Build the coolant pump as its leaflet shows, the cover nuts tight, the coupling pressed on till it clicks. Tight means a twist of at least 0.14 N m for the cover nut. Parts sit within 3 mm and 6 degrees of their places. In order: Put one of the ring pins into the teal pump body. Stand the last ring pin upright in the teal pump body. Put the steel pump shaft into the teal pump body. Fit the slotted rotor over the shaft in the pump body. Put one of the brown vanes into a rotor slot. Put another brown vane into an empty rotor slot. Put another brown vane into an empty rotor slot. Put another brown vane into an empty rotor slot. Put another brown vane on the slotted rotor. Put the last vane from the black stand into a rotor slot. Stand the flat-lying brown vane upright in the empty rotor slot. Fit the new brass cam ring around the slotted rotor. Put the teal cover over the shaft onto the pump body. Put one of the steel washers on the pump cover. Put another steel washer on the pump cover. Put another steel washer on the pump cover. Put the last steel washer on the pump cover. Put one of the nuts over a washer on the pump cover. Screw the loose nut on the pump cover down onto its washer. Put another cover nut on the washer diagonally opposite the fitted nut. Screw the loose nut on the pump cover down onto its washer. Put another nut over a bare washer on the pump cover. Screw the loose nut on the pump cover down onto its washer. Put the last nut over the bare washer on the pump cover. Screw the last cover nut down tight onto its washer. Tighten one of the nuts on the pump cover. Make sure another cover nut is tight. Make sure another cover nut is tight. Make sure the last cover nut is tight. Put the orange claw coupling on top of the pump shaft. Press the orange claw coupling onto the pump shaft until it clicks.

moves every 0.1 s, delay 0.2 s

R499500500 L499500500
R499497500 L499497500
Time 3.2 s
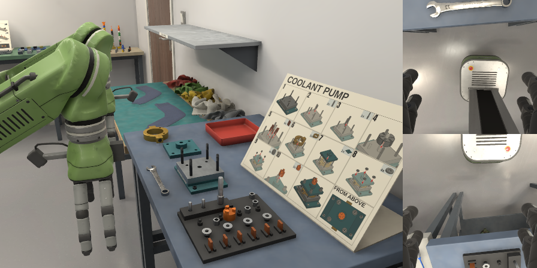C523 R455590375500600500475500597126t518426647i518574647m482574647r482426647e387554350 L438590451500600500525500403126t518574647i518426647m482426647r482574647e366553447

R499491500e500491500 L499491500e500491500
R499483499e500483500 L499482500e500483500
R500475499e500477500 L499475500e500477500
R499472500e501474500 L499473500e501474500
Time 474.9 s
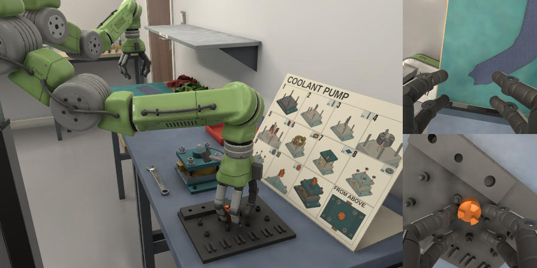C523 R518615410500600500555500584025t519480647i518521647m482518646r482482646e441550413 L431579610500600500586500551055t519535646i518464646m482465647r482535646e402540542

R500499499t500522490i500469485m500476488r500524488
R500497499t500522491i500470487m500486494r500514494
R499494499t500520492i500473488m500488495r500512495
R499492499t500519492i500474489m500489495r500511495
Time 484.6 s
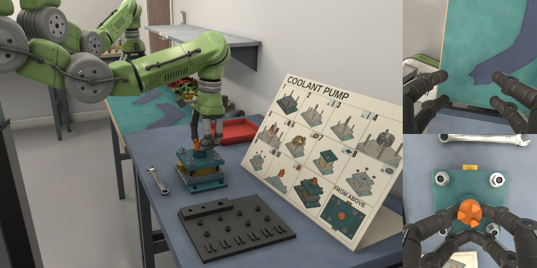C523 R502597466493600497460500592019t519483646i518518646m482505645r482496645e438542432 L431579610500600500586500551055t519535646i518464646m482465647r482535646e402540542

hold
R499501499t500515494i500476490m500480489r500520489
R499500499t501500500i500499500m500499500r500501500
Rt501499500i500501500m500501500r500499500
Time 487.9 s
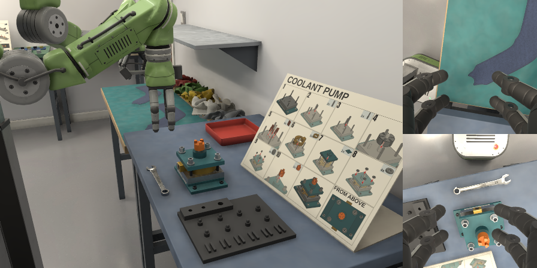C523 R475574452500600500483500599061t519462647i518538646m482537647r482462647e411538418 L431579610500600500586500551055t519535646i518464646m482465647r482535646e402540542

hold
hold
hold
hold
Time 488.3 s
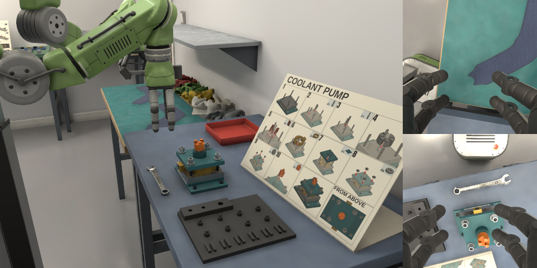C523 R475574452500600500483500599061t519462647i518538646m482537647r482462647e411538418 L431579610500600500586500551055t519535646i518464646m482465647r482535646e402540542

done
